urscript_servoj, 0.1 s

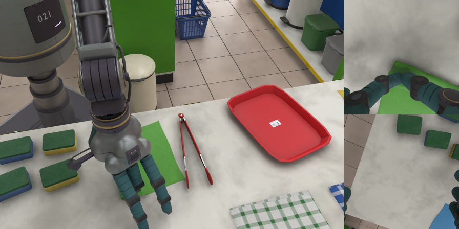R joints 43 26 3 97 -23 46 -96, 523 -663 276, 0 0 -100, 34 94 0, 202, tips 0 -119 232, 37 116 235, 0 116 235, -37 116 235. L joints -30 92 3 46 -27 52 29, 751 -325 37, 7 -2 -100, -95 32 -7, 0, tips 0 13 231, 37 -124 232, 0 -8 234, -37 -124 232. Torso joints 235. Camera 1102 -657 797, -37 58 -72, 85 53 0
servoj([0.7489, 0.4514, 0.0533, 1.6981, -0.4046, 0.7976, -1.6728]) # right
rq_move(0) # right
set_thumb([0.000, -0.119, 0.232]) # right
set_index([0.037, 0.116, 0.235]) # right
set_middle([0.000, 0.116, 0.235]) # right
set_ring([-0.037, 0.116, 0.235]) # right
servoj([-0.5177, 1.5999, 0.0505, 0.7975, -0.4730, 0.9042, 0.5096]) # left
rq_move(255) # left
set_thumb([0.000, 0.013, 0.231]) # left
set_index([0.037, -0.124, 0.232]) # left
set_middle([0.000, -0.008, 0.234]) # left
set_ring([-0.037, -0.124, 0.232]) # left
set_torso([0.235])

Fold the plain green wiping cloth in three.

servoj([-0.5150, 1.6091, 0.0502, 0.7871, -0.4725, 0.9067, 0.5053]) # left
set_thumb([0.000, -0.010, 0.220]) # left
set_middle([0.000, 0.029, 0.213]) # left
